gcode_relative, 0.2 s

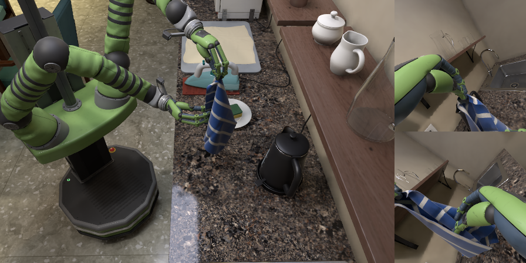R 611 259 251, 72 70 0, 70 -72 0, 21, tips 15 23 147, 23 59 144, 6 59 143. L 637 271 418, 57 -5 -82, -82 7 -57, 0, tips 13 -36 146, 22 -45 142, 6 -48 142. Camera 1096 -303 991, -45 47 -76, 72 70 1

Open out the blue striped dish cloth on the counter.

T1 G91 G1 X-2.6 Y2.4 Z-15.1 A0.0 B0.0 C0.0 S21.3
